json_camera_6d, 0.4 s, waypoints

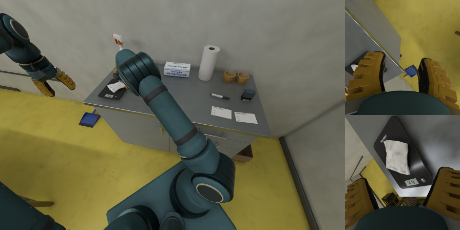R -331 -233 764, -44 15 89, 59 79 16, 81. L -444 -103 463, 0 59 80, -84 43 -32, 51. Camera 607, 0 -60 -80
{"right": {"position": [-0.331, -0.233, 0.764], "rotation": [0.678, -0.592, 0.435, 0.589, 0.792, 0.161], "gripper": 0.081}, "left": {"position": [-0.444, -0.103, 0.463], "rotation": [0.536, 0.678, -0.503, -0.844, 0.433, -0.316], "gripper": 0.051}}

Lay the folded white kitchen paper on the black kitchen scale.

{"right": {"position": [-0.284, -0.261, 0.794], "rotation": [0.677, -0.592, 0.437, 0.589, 0.792, 0.161], "gripper": 0.081}, "left": {"position": [-0.443, -0.104, 0.463], "rotation": [0.531, 0.681, -0.505, -0.848, 0.427, -0.315], "gripper": 0.049}}
